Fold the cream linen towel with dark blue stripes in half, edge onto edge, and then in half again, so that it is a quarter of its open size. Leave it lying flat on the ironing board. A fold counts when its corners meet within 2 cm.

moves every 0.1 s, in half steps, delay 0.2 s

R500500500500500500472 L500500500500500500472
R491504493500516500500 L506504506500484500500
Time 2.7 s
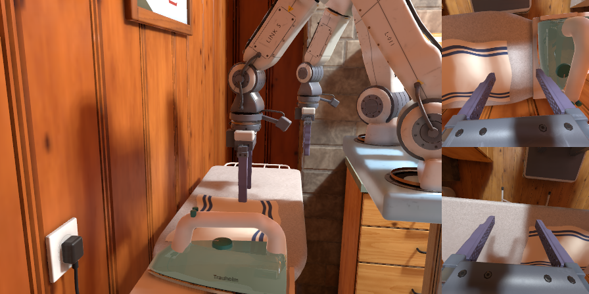C512 R568572557500600500483500401080e594448525 L513572452500600500483500401080e558454433

R474510481500540500500 L515514514500460500500
R454518465500562500500 L528526524502440499500
R435524453499572503500 L537538533502428499500
R423532444499576503500 L542548536503424501500
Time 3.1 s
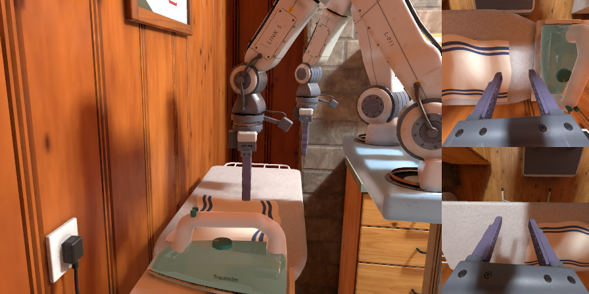C512 R566573555500600500471500404052e594448525 L514573454500600500496500400052e558454433

R420538441499578503500 L543556538503422501500
R422548443499580503500 L537562533503420501500
R426558446499580503500 L534566530502420499500
R435570453499580503500 L528570524502422499500
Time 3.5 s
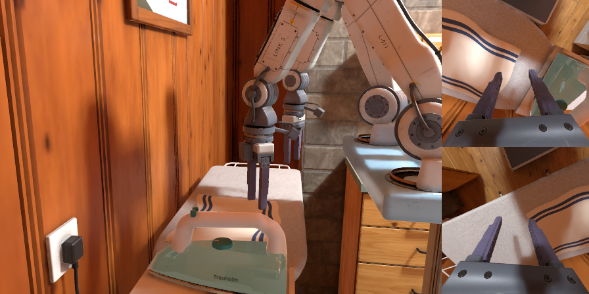C512 R553578547499600500434500425052e585450526 L521581460499600501538501407052e557456438

R446582460499578503500 L522574520502422499500
R460586470499578503500 L516572516503422501500
R473584478499578503500 L512566511503422501500
R483572487499580503500 L508556506503422501500
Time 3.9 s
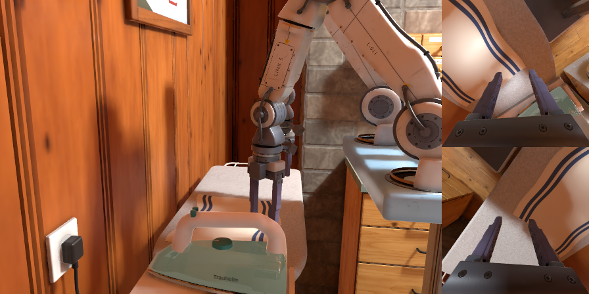C512 R543590539499600500408499461052e570457527 L525593463499600501574501433052e551461445

R491558493499578503500 L505544502503422501500
R495540498501564502500 L503530501502436499500
L500516500
R500508500 L498506501500482500500
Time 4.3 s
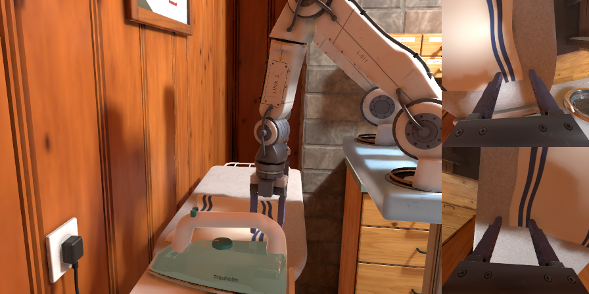C512 R540602537498600501400498505052e557466530 L526602465498600502596503472052e546468451

hold
R502500499500502500500
hold
R500500500
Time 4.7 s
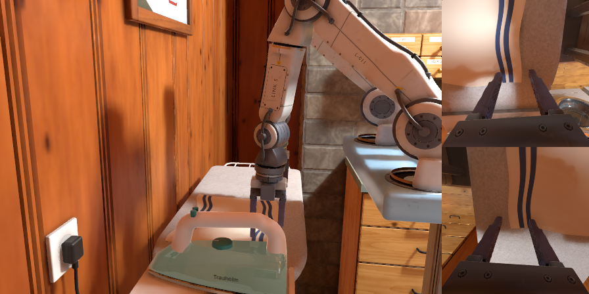C512 R540604537498600501401498516052e555468531 L526604465498600501599502484052e545469452

R498504501 L500504500
R490516501 L492516501
R486528503 L486528503
R486532503 L486532503
R494530500 L492528501
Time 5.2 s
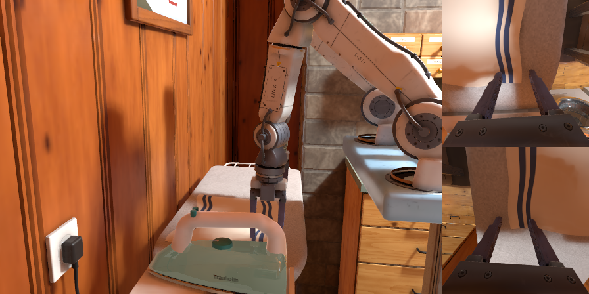C512 R539604537498600501401498517052e554469531 L526604465498600501599502484052e544470452

R496522499 L497522499
R500516500 L498516501
R500508500
L500504500
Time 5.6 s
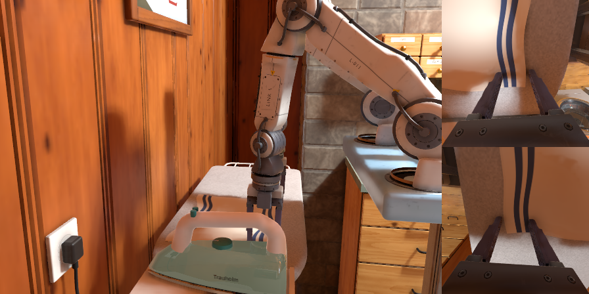C512 R538609537498600501401498517052e550473532 L524609465498600501599502483052e541474454

hold
R500506500500500500500
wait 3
R500504500
R500504500500500500490 L498504501500500500490
R496504501 L494504502
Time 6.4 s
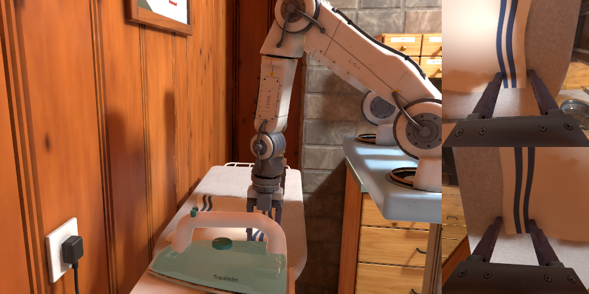C512 R538610537498600501401497517052e550474532 L524610465498600501599502484052e540475454

R492504501499500498490 L490504501500500500486
R488504502 L488504502
R488504502499500498490 L488504502500502500490
R484504502500500500500 L484504502
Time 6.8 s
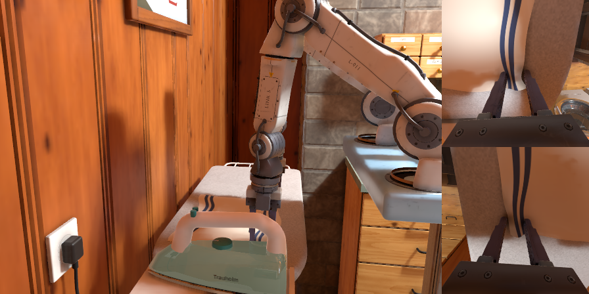C512 R537610538497600501401497517033e550474532 L523610465497600501599503484032e540475454

R484504502500500500490 L485504501502500499490
R482504502 L482504502
R484504502500500500494 L484504503500500500494
R484504503500500500494 L484504503500500500494
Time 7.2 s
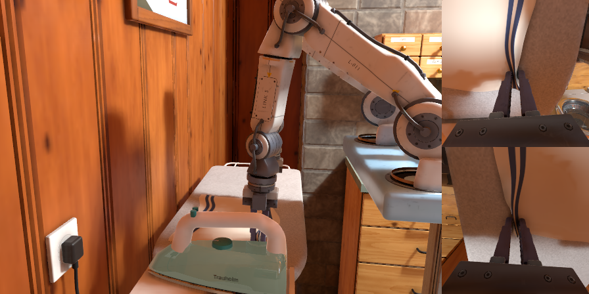C512 R535610538498600501401498517012e549474532 L521610465497600501599503483011e539475453

R486504503 L488504502
hold
hold
hold
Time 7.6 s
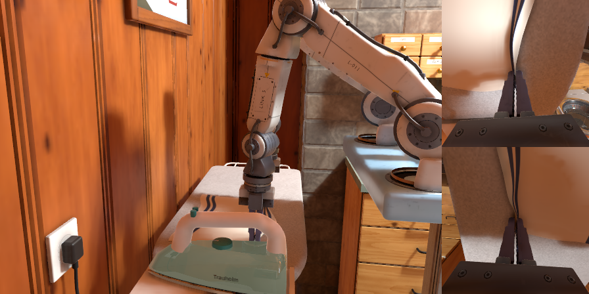C512 R533610538498600501401498517004e549474532 L519610466498600502599502483003e539476453

hold
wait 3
R492490503 L494490500
R486472503 L488474502
R477452506 L479454505
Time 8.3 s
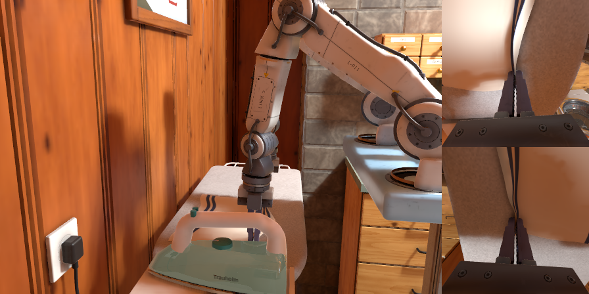C512 R532610538498600501401498517003e549474532 L519610466498600502599502483003e538476453

R469436509 L473440507
R462434511 L464436511499500498500
R455434512 L458436513
R452436513 L453438512
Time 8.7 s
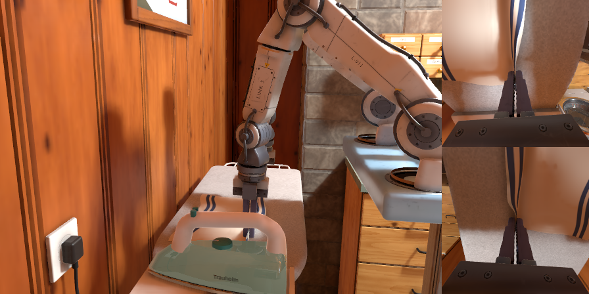C512 R528602539498600501401498517003e552470530 L515603467498600502599503484003e541472451

R448438514499500498500 L452442513
R444440516 L448444514
R443444514 L446448515
R447454512 L450456514497500499500
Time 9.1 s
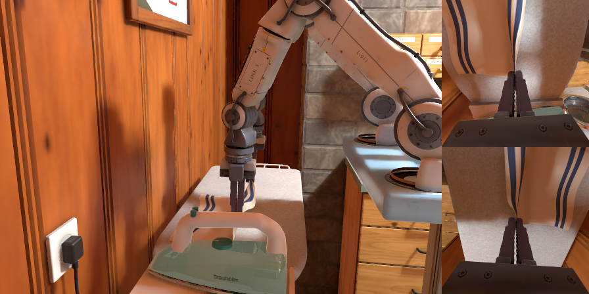C512 R520591542498600501401498517003e557465528 L508592469498600502599502484003e544468447

R455464512 L457466511
R469478509 L471480508
hold
hold
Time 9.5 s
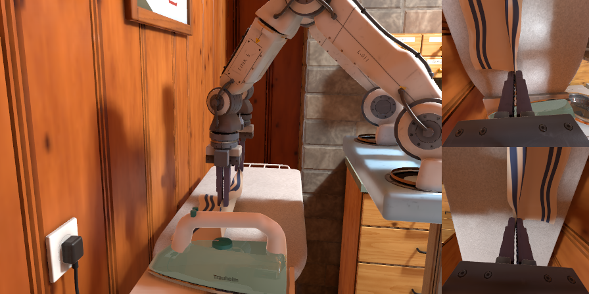C512 R512584544499600501401499517003e558464527 L500585471499600501599501483003e544467446

hold
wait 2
R489506506 L491506505
R476512511 L481514511
R460522518499498498500 L467524516
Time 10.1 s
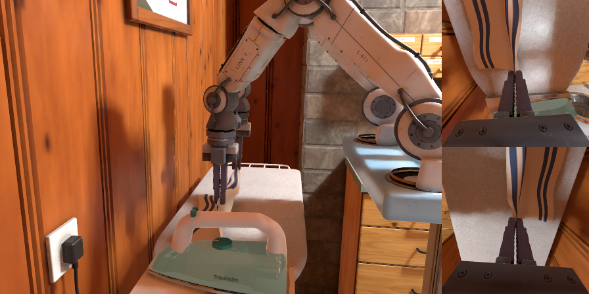C512 R511583544499600501401499517003e557465527 L498585472499600501599501484003e543468446

R452532519 L460534518500498500500
R448540521 L455540518
R449548518 L455544518
R450552515 L457546515
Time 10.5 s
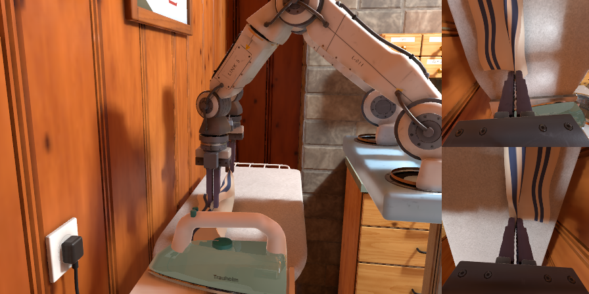C512 R504587547500600500401500516003e553469529 L493589474499600500599501484003e540472448

R454556514500498500500 L460550514
R460560512 L464554511499498498500
R464560511 L468556511
R471556508 L474550509
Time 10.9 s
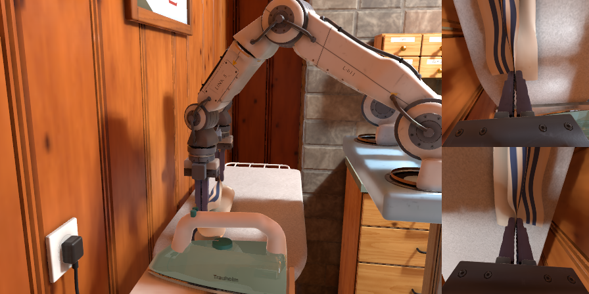C512 R496596550500600500401500515003e545478532 L486597477499600500599501484003e533480451

R479546505 L479542507
R489530504 L489526504
R494516502 L494514502
hold
